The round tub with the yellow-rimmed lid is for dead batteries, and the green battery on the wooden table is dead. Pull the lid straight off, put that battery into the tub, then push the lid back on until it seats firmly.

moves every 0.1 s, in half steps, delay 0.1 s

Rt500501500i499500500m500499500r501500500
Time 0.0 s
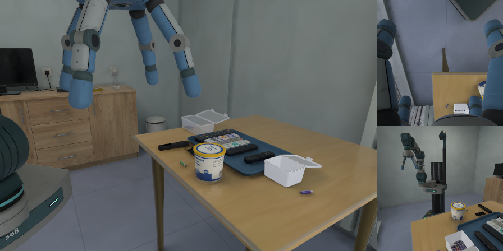C518 R478510333500600500524500597160t500407658i593500658m500593658r407500658e411473337

R501500504t500512500i488500500m500488500r512500500
R503502510
R508506524t500504500i498500500m500498500r502500500
R515512539t500506501i489500502m500489502r511500502
R521516557t500501500i499500500m500499500r501500500
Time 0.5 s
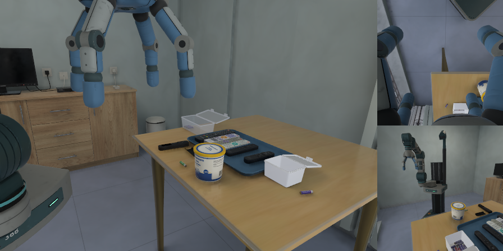C518 R479511337500600500525500597150t500416658i585500658m500585658r415500658e412473337

R523518573t500510501i486500502m500486502r514500502
R525520582t500516502i476500502m500476502r524500502
R529520584t500521501i468500501m500468501r532500501
R530522585t500494498i508500497m500508497r492500497
R531522587
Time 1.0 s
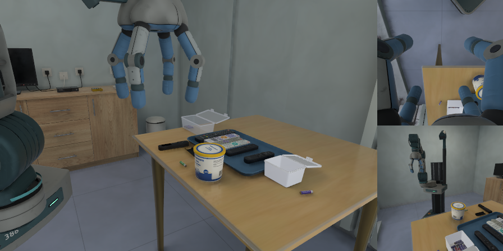C518 R486516357500600500525500597102t500436660i557500661m500557661r443500661e418473343

R528522587
R529520584t500494499
R525520582
R525520582i502500500m500502500r498500500
R523522583
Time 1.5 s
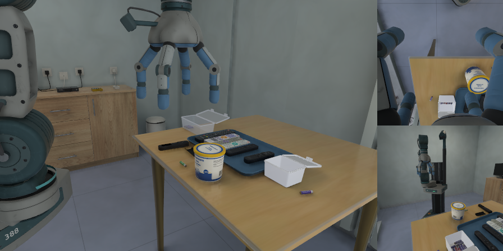C518 R493522379500600500525501597142t500419657i580500657m500580657r420500657e428473352

R526522583
R528524582
R530522583
R532524584
R530526585
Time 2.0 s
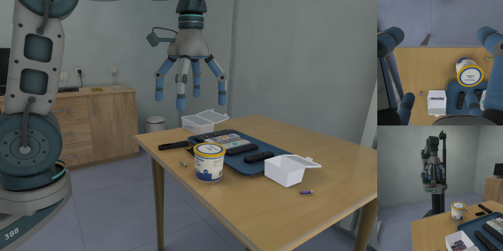C518 R501528402500600500524500597143t500419657i581500657m500581657r419500657e438475365

R529528584
R528532582
R529534578
R531534577
R530538575
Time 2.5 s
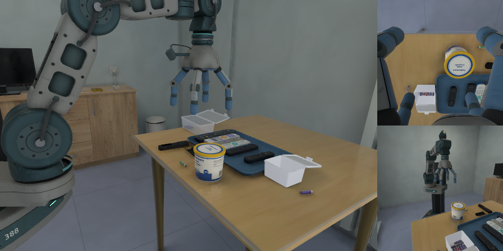C518 R510537426499600500525501597143t500419657i581500657m500581657r419500657e452483385

R528542577
R525550572
R520558565
R514568552
R512578539
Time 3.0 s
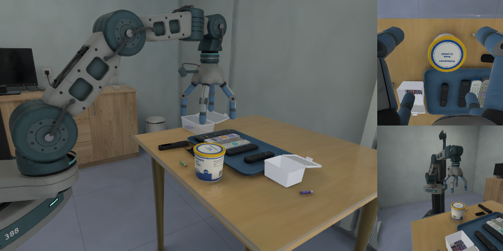C518 R515550443499600499524501597143t500419657i581500657m500581657r419500657e459491398

R509574526
R507562515
R503544508
R501528504
R500516503
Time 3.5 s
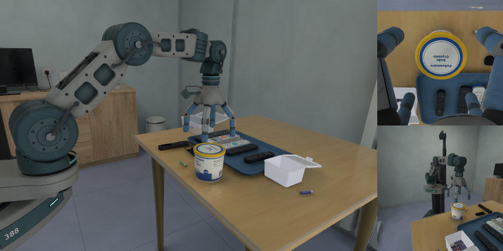C518 R517566448500600500525500597143t500419657i581500657m500581657r419500657e462497402

hold
hold
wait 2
R502502499t500505500i495500500m500495500r505500500
R503506500
R504514502t500505500i495500500m500495500r505500500
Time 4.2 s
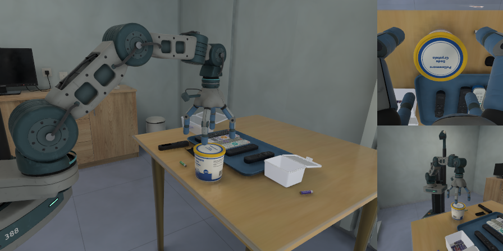C518 R517568448500600500524500597139t500421657i579500657m500579657r421500657e462497402

R502520503
R504528502t500508501i489500501m500489501r511500501
R506534501t500503501i495500501m500495501r505500501
R504538502t500499500i499500500m500499500r501500500
R502536503t500497499
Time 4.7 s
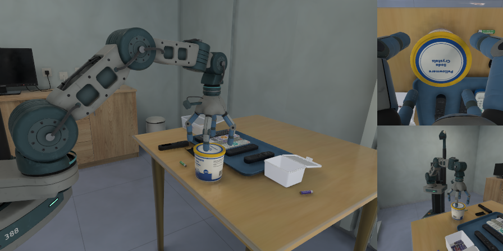C518 R519575449500600500525500597123t500429658i571500658m500571658r429500658e464499403

R500530503
R500524500
R500516500
R500510500i501500500m500501500r499500500
hold
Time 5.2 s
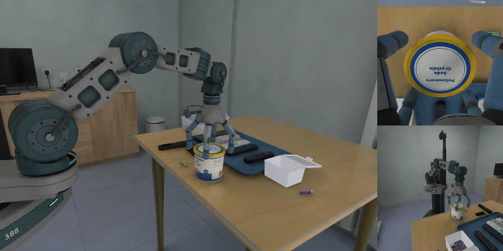C518 R519582450500600500524500597128t500426657i573500658m500573658r427500658e465501404

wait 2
Rt500513501i489500500m500489500r511500500
hold
R502498499t500511500i489500500m500489500r511500500
Rt500501500i499500500m500499500r501500500
Rt500509500i486500500m500486500r513500500
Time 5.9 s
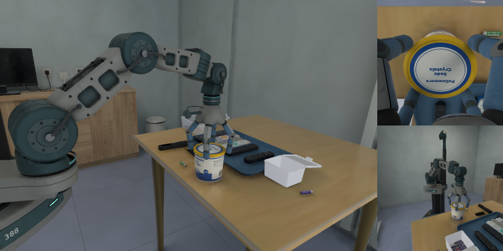C518 R519582450500600500524500597113t500434658i567500658m500566658r435500658e465502404

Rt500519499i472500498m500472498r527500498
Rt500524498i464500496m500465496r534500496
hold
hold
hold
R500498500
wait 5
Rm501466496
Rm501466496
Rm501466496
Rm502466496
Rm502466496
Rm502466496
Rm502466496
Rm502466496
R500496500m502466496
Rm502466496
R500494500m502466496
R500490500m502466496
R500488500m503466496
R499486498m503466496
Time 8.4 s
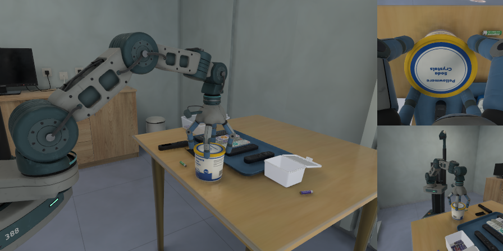C518 R519581450500600500524500597112t500436658i566500658m500566658r436500658e465501404

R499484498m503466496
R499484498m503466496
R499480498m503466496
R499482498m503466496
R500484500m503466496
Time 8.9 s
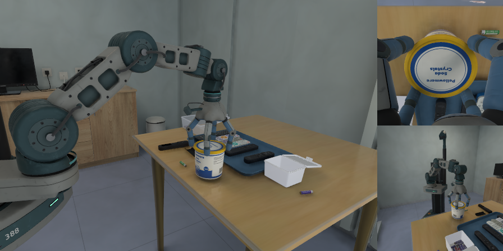C518 R519578449500600500525500597111t500436658i567500658m500566658r437500658e465501404

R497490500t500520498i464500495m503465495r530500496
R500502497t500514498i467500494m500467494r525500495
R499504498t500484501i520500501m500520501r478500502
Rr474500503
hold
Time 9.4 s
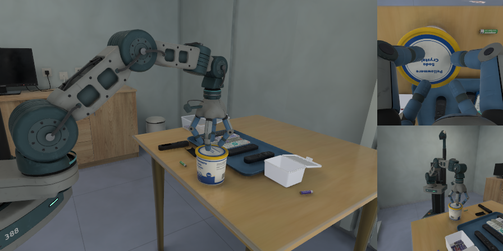C518 R519577449500600500525500597073t500450657i541500656m500542656r458500656e464500404

Ri512500501
Rm500504500
Rt500493500i508500500m500507500r492500500
R499498498t500487500i514500500m500514500r486500500
R500498497
R501498494t500492500m500509500r491500500
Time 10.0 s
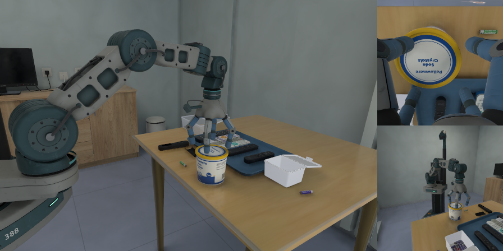C518 R519577449500600500525500597113t500434657i565500657m500565657r435500658e464500404

R502500493
R503500490
R502500489
R503498488
R503498488
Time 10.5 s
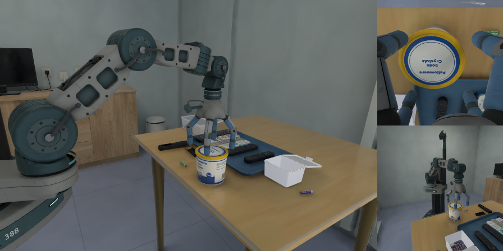C518 R519577447500600500524500597129t500426657i574500657m500574657r426500658e464499402

R503500488
R503500490
R502500493
R502500493
R501500494
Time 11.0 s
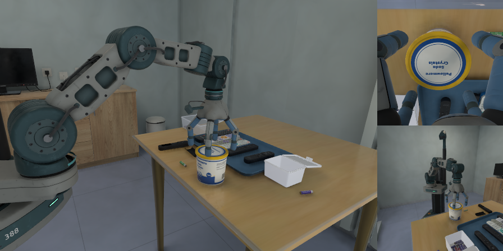C518 R520577445500600500524500597129t500426657i574500657m500574657r426500658e464499401

hold
hold
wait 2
R502502499
R502506499
R500514500
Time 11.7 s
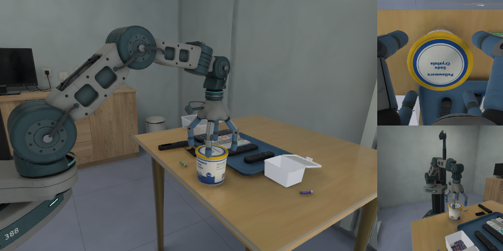C518 R520577444500600500524500597129t500426657i574500657m500574657r426500658e464499400

R499520498
R499520498
R500518500
R500514500
R500510500
